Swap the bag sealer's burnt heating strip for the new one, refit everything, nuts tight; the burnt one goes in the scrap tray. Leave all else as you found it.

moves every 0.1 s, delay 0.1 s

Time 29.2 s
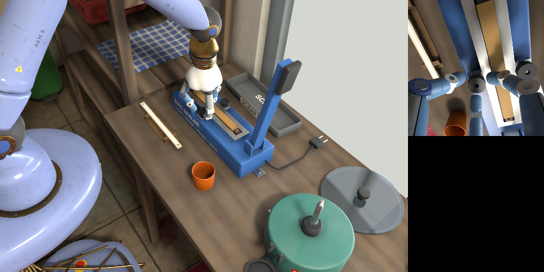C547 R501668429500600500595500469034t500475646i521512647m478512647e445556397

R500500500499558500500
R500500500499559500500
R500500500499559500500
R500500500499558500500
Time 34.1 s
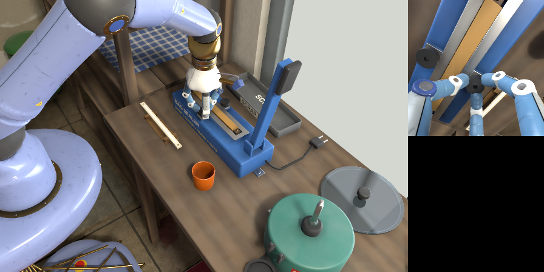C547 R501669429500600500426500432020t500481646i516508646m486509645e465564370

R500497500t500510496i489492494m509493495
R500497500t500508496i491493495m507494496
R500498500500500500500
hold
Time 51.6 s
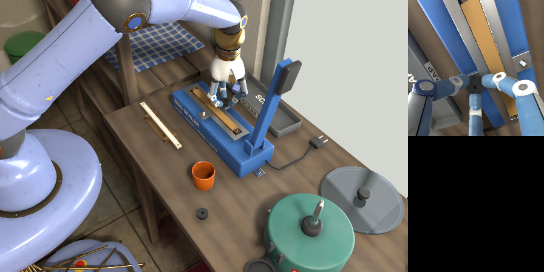C547 R516669439500600500403500524021t500481646i515509645m484509646e468571384

R500499499501441499500
R500500500501441499500
R500499500501446499500
R500499499501466500500
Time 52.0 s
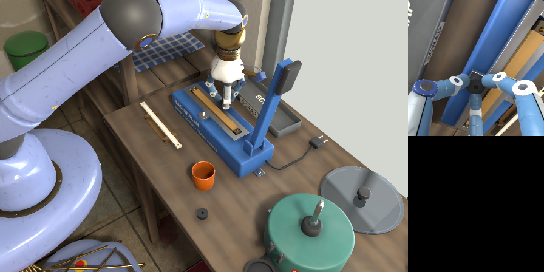C547 R516670439500600500420500440021t500482646i515509645m484509646e472575379

hold
Rt500509496i492493496m512494494
R500499500500500500500t500507497i494494497m510495495
Rm509496496
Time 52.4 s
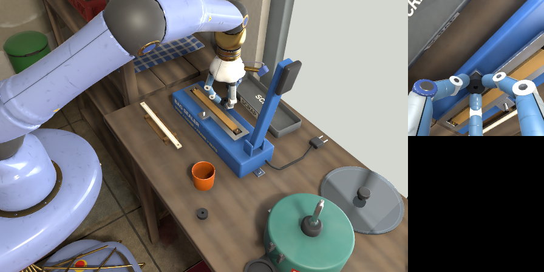C547 R516670439500600500434500425021t500481646i516509645m484509646e474576377

Rt500505498i495496498m507497497
Rt500502499i498499499m502499499
R500498499t500499500i500500499m499500500
Rt500499500i501501500m499500500
R500498500500504500500t500498500i502501500m499501500
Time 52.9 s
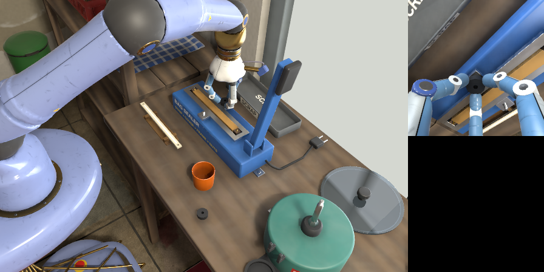C547 R516669439500600500434500425024t500480646i516510645m482510646e473576377

R500498500500525500500t500498500i502501500m499501500
R499499500499547501500i502501500m498501500
R499499501499557501500
R500499501499559501500t500498500i502501501m498501500
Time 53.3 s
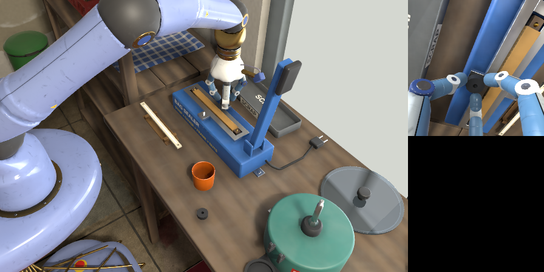C547 R516669439499600500407499464028t500478646i518511645m481511646e472574379

R500500500499559501500i502501501
R500500500499558501500i502501501m499501500
R500499500499558501500t500499500m499501500
R500499500499559500500i501501500
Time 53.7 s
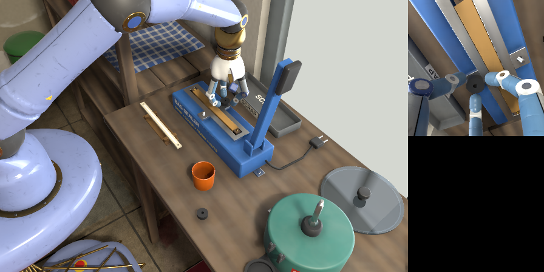C547 R516669439499600500414499551032t500476646i520512646m479512646e468571384

R500500500498559501500i501501500
R500500500499559501500
R500500500499559500500
R499499500499558501500
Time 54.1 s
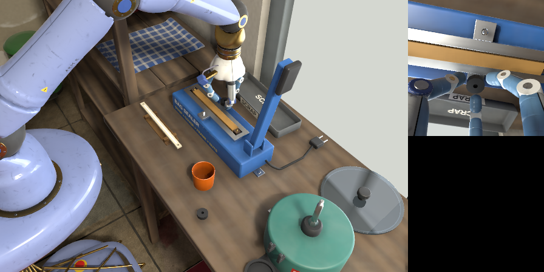C547 R516668439500600500486500599033t500475646i521513646m479512646e463568390

R500500500499558501500
R501500499499559501500
R500499500499559501500e493499510
R500499500499559500500
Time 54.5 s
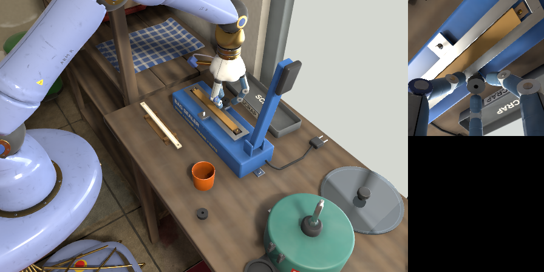C547 R516668440499600500569500572033t500475646i521513646m479512646e459567396

R500500500499558500500
R500500500499559501500
R500500500499559501500
R500500500499558500500
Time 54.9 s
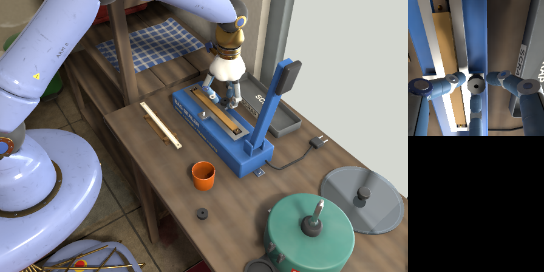C547 R516668440499600500600501491033t500475646i521513646m478512646e456567401

R500500499498558500500
R500499499499559500500
R500500500499559500500
R499500500499558500500
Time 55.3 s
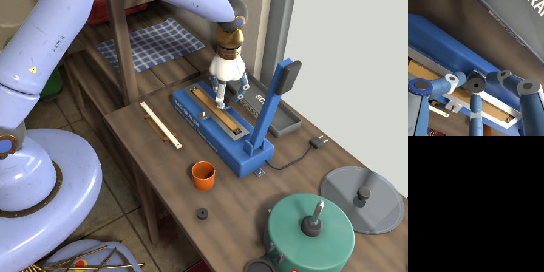C547 R516668440500600500555500417033t500475646i521513646m478512646e452568407

R500500500499559500500
R500499500499559500500
R500499500499558500500
R500500500499558500500
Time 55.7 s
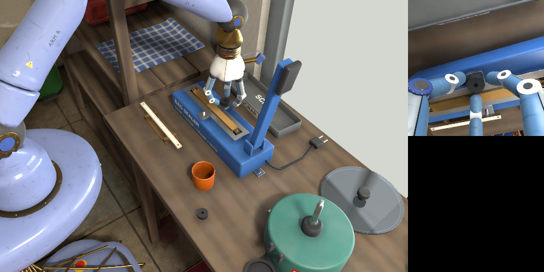C547 R516667440500600500469500405034t500475646i521513646m478512646e448570412

R500500500499559500500
R500500500499555500500
R500500500499534500500
hold
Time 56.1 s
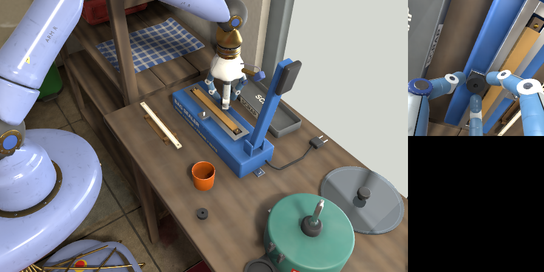C547 R516667440500600500409500458034t500475646i521513646m478512646e445573418

R500500500500501500500
hold
Rt500502500i498499500m502499500
R499502500t500508500i493496500m507496500
R499503500t500504500i497498500m503499500
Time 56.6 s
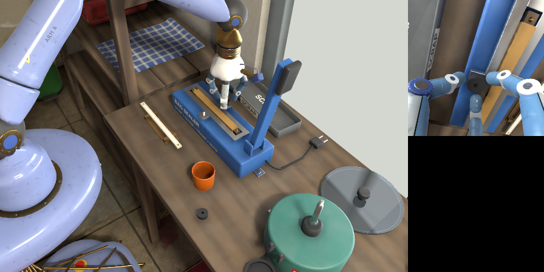C547 R516667440500600500408500461032t500476646i521512646m479512646e445573419

R500502500t500504499i494496498m506497498
R500501500500496501500t500507497i490494495m510495495
R500501500500475500500t500506497i492495496m508495496
R500500500501453500500t500507497i491495496m508495496
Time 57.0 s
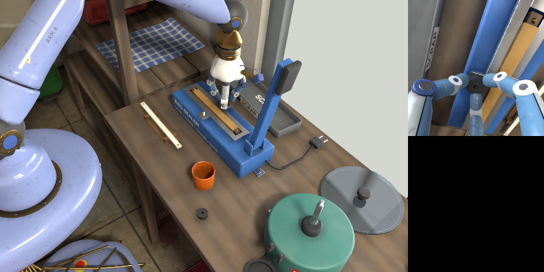C547 R516668440499600500411499454022t500481646i516510646m484509645e445573419

R500500500501443500500t500508497i490493495m509495496
R500500500501441500500t500509496i489493494m511494495
R499500500501442500500t500510495i488491493m513493493
R499500500501442500500t500511495i487491493
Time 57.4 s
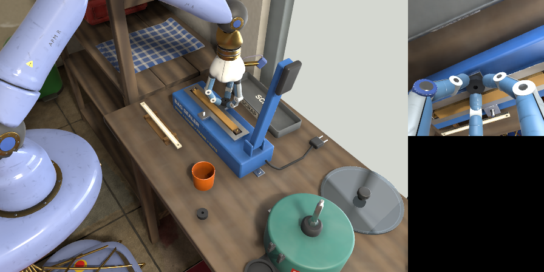C547 R516668440500600500476500403021t500481646i516510645m484509645e448571414

R499500500501441500500
R499500500501441500500
R499500500501441500500
R499500500501441500500
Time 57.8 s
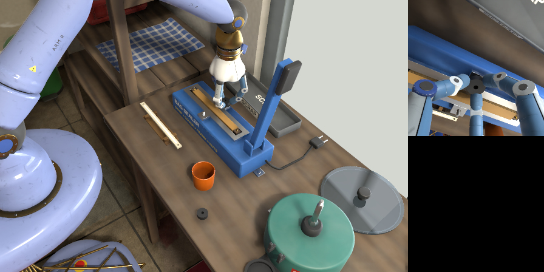C547 R516669440500600500561500421021t500482645i516510646m485509645e452569408

R499500500501441501500
R499500500501442501500
R499500500501441500500
R499500500501441500500
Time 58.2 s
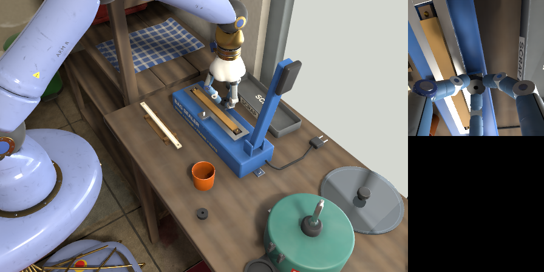C547 R516669440500600500600500498021t500482645i516510646m485509645e455568402

R499500500501441500500
R499500500501442500500
R499500500501441500500
R499500499501441500500
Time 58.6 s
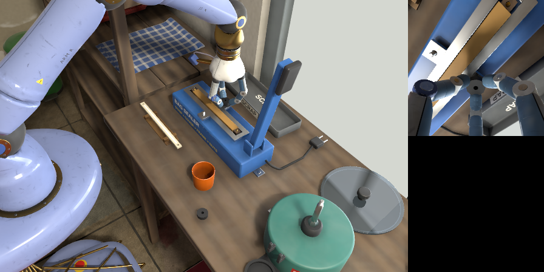C547 R516669440500600500564500577021t500482645i515510645m484509645e459568397

R500500499501441500500
R500500500501441500500
R500500500501442500500
R500500500501442500500
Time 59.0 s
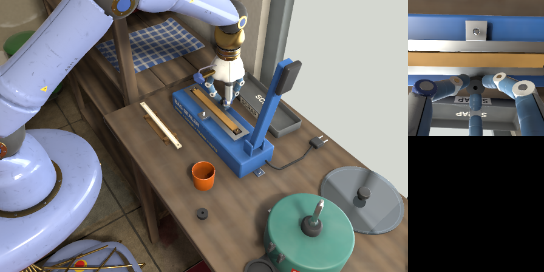C547 R516669439500600500479500598021t500482645i515510645m484509645e463569391

R500500500501441499500
R500500500501441499500
R500500500501441499500
R500500500501442500500
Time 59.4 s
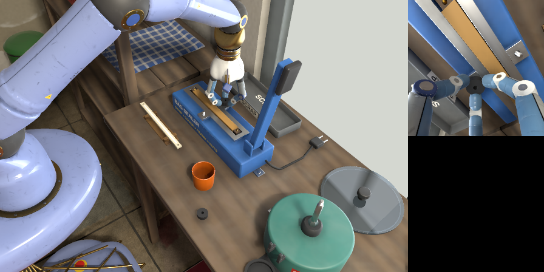C547 R516669439500600500411500545021t500482645i515510645m484509645e467571385

R500500500501442500500i488490493m514493493
R500500500501441499500
R499500500501441499500
R500500500501445499500
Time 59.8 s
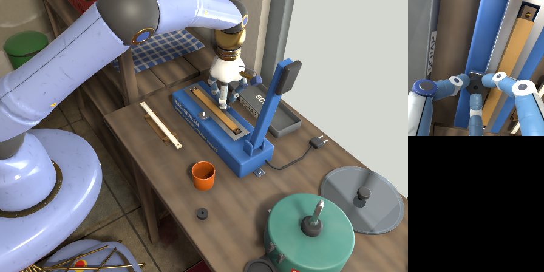C547 R516669439500600500409500458020t500481645i516509645m484509645e471574380

R500500500501466500500
hold
Rt500509496i490493494m510494495
Rt500507497i492494496m508495496
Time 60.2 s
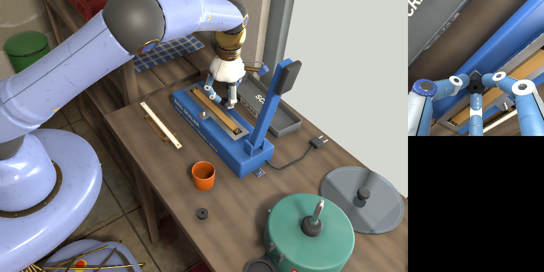C547 R516669439500600500434500425021t500481646i516509645m485509645e473576377

Rt500505498i494496497m506496497
R500499500t500502499i498498499m502499499
R500498500t500499500i500499500m500501500
R500498500i501500500m499501500
R500498500500504500500t500499500i501501500m499501500e501501498
R500498500500525500500t500498500i502501500m498501500
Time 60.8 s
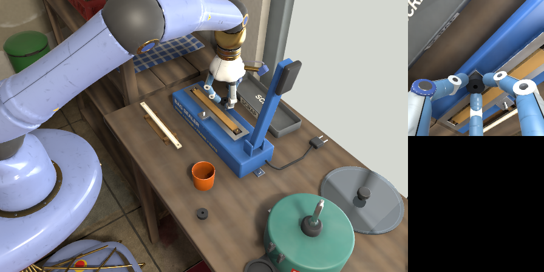C547 R516669439500600500434500425024t500479646i518510646m483510645e473576377

R500499500499547501500
R499499500499556501500
R500500500499558501500t500499500i501501500m499500500
R500499500499559501500t500498500i502501500m498501500
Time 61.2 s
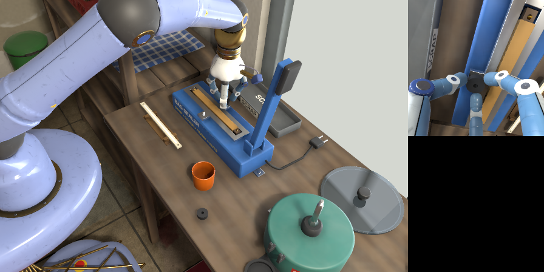C547 R516669439499600500403500475028t500478646i519510646m482511646e471573380

R500499501499559500500i502502500m498501500
R499499500499559501500m498501501
R500500500499558501500m498501501
R500500500499558501500
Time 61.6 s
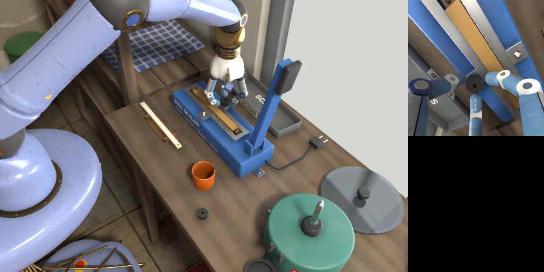C547 R516668439500600500420499560032t500476646i521512646m480512646e467570385

R500500500499559501500
R500499500499559501500
R500499500498559501500
R500500500498559501500
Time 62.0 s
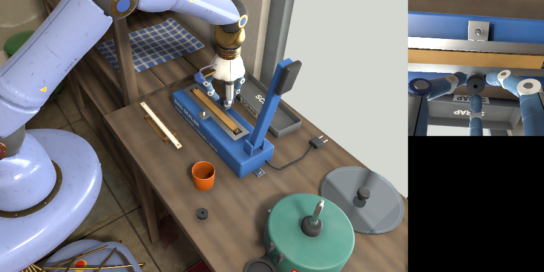C547 R516668439499600501497499600033t500476646i521512646m479512646e463568391

R500500500499558500500
R500500500499558500500
R500500500499559500500
R500500500499559500500
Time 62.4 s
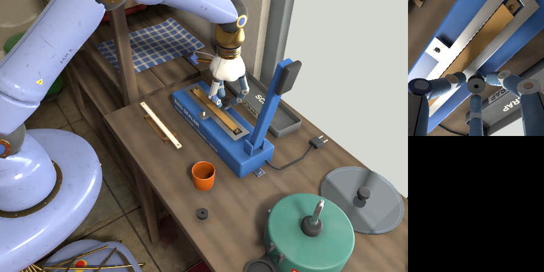C547 R516668440500600500576500565033t500476646i521512646m479512646e459567397

R500499500499558500500
R500499500499559501500
R499500500499559501500
R500500500499558500500e493501509
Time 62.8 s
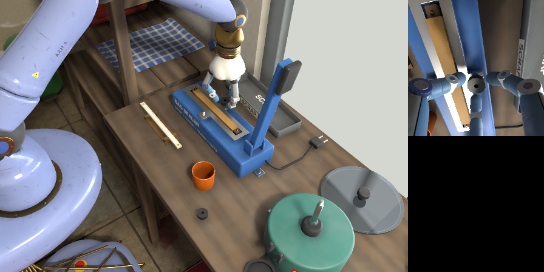C547 R516667440499600500598501480033t500476646i521512646m479512646e455567403

R500500500499558500500
R500500499499559500500
R500500500499559500500
R500500500499558500500
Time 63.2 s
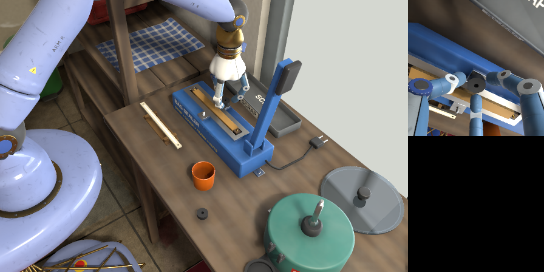C547 R516667440499600500545500411033t500476646i521512646m479512646e452568407

R500500500499558500500
R500499500499559500500
R500499499499559500500
R500500499499559500500
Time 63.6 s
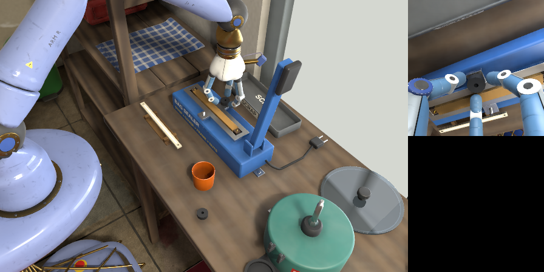C547 R516667440500600500459500409033t500476646i521512646m479512646e448570413

R500500500499554500500
R500500500499534500500
hold
hold
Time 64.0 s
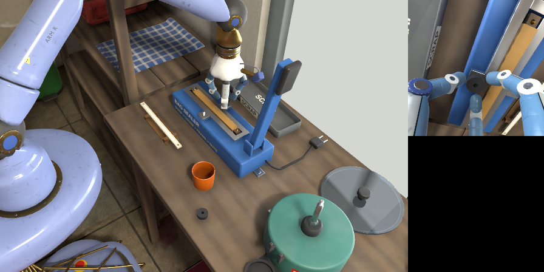C547 R516667440500600500408500460033t500476646i521512646m479512646e445572418

hold
R500502500t500501500i499499500m502499500
R500503500t500507500i494496500m507496500
R500502500t500504500i497498500m503498500
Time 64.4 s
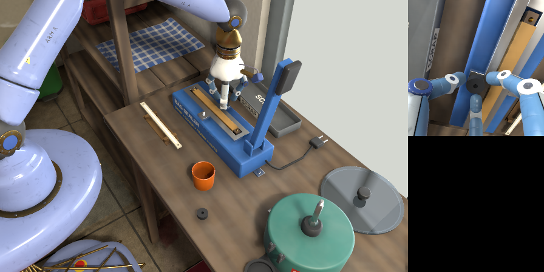C547 R516668440500600500408500461032t500476646i521512646m479512646e445573418

R500501500500496500500t500504499i495497498m505497498
R500500500500475500500t500507497i490495495m510494495
R500500500501453500500t500505498i493496497m508495496
R500500499501444500500i495496498m506498498
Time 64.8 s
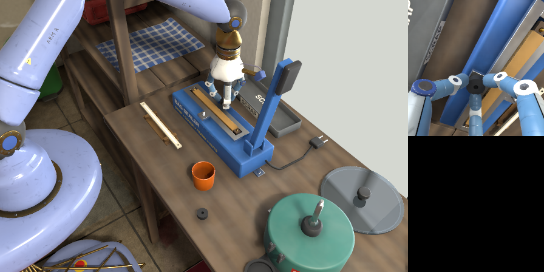C547 R516668440500600500421500439022t500481645i516510645m483509646e446572417

R500499499501441500500t500504498i494495497m508497497
R500499500501441500500t500506497i493494496m510497496
R500500500501441500500t500508496i491493495m511496494
R500500500501441500500t500509496i489492494m513495494
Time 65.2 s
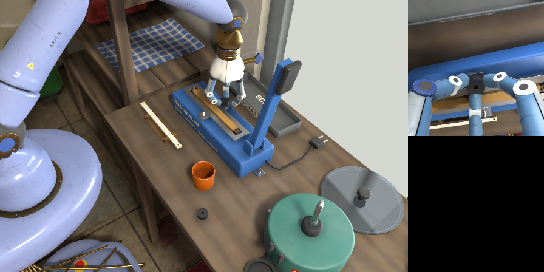C547 R516668440500600500498500400021t500481645i516509645m484509646e449570411

R500499500501441500500t500510496i488492493m514494493
R500499500501442500500
R500499500501441500500
R499499500501441500500i488491493
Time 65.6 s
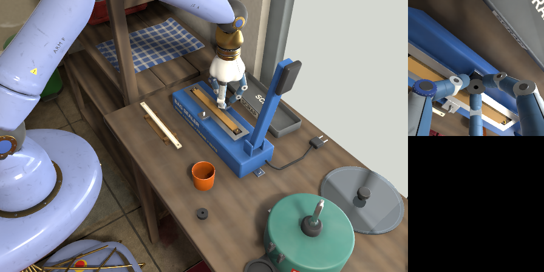C547 R516669440500600499577500436021t500482645i516509645m484509645e453568406

R499500500501441500500
R499499501501442500500
R499499501501441500500
R499499500501441500500
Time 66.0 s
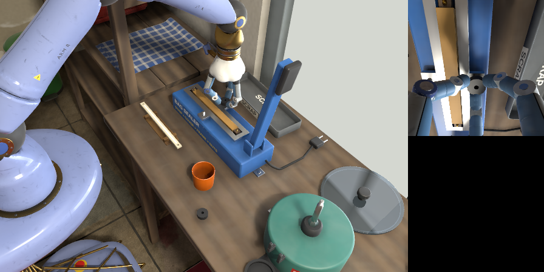C547 R516669439500600500598500520020t500482645i516509645m484509645e456567400

R499499500501441500500
R499500500501441500500
R499500500501441500500
R498499500501442500500
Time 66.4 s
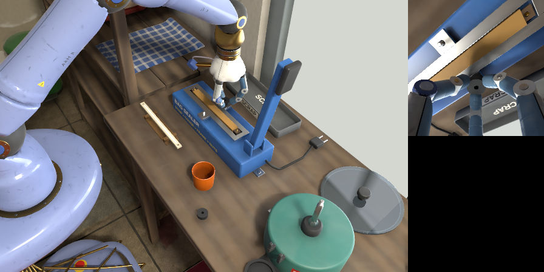C547 R516669439500600500545500590020t500482645i516510645m484509645e460568395

R498499500501442500500m514495493
R498500500501441500500
R498500500500441500500
R499499499500441500500
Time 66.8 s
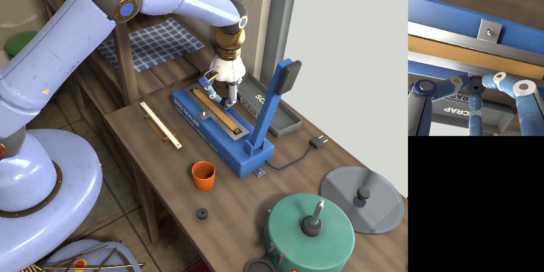C547 R516669440500600500458500591021t500482645i516509645m484509645e464569389

R499499499501441500500
R499500499501442500500
R499500499501442499500
R499500499501442499500
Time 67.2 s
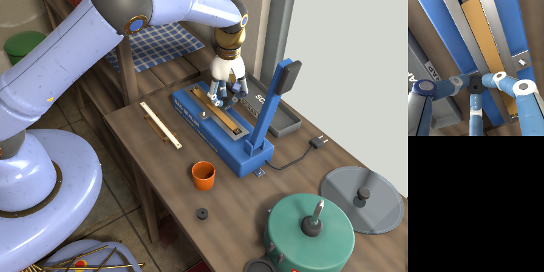C547 R516669439500600500403500524020t500482645i516509645m485509645e468571384

R499500499501441500500
R500500499501441500500
R500500499501445499500i487492493m512495495
R500499499501466499500
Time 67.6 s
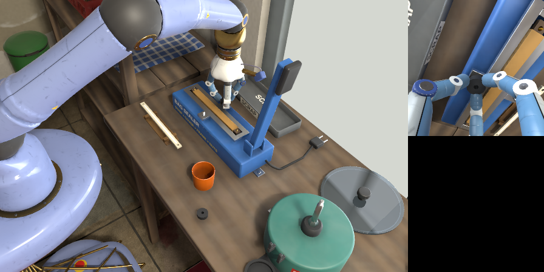C547 R516669439499600500420500440020t500482645i517508645m485509645e472575378

R500498499500489500500
R500497499
R500497500t500507496i489493494m510496495
R500497500t500505498i491495496m507498497
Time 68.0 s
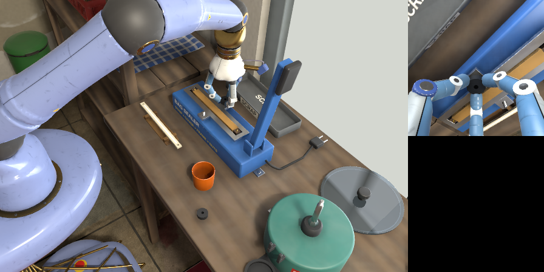C547 R516668439500600500434500425021t500482645i516508645m485509645e473576377

hold
hold
Rt500506497m507497497
R500499500i492496496m506498497
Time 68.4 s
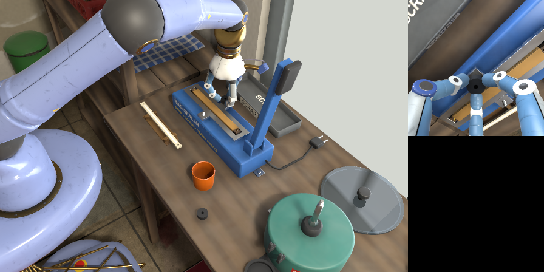C547 R516668439500600500434500425021t500481646i517509645m485509645e473576377

R500494500t500504498i494497497m504499498
R500489499500501500500t500502499i495497498m503500499
R498485494500509500500i496497498m502500499
R495484487500520500500t500501500m501500500
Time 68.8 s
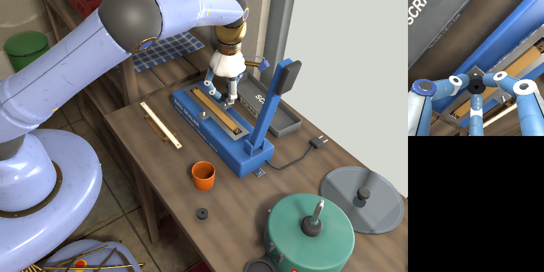C547 R516665439500600500432500427022t500481645i517509645m484510646e472574376

R490489475499531501500i496498498
R485495463499541501500
R481498453499549501500m502499499
R478499447499553501500i496497498m503499499
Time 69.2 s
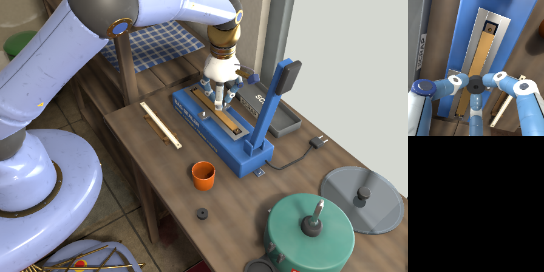C547 R511661426500600500404500471023t500480646i517509645m483510646e465565371

R478500446499555501500t500502499
R481500446499556501500
R490500445499555502500i496498498m502500499
R502500445499555502500
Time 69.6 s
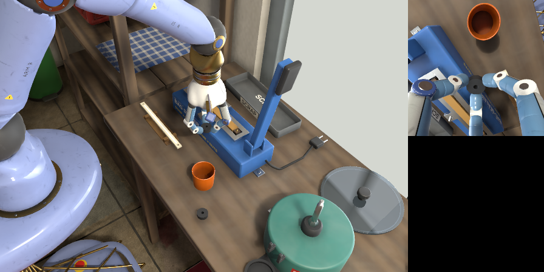C547 R502661402501600500415500552023t500480646i517509645m484510646e450552364

R517501447499555502500
R527501450499555501500e509505489
R532504452499556501500
R531510456499556501500
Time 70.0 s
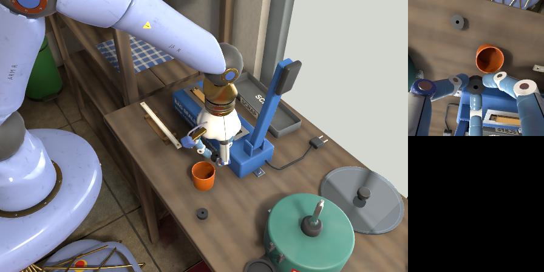C547 R511661379500600501483499599023t500480646i517509645m483510646e448550359

R520528471499554500500
R509544486499552500500
R503546495499546500500
R501540499499538500500
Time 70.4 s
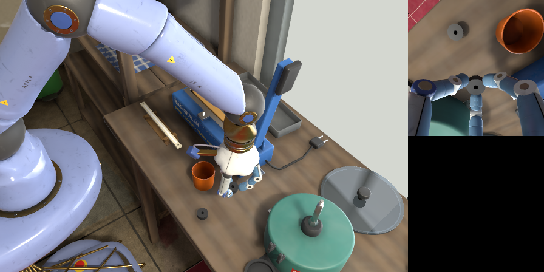C547 R518675368499600501559500581023t500480646i516509645m483510646e457557359

R499529501499525500500
R499519501499512500500
R499512501500505499500m502499499
R500507501t500501499i498498499m501500500
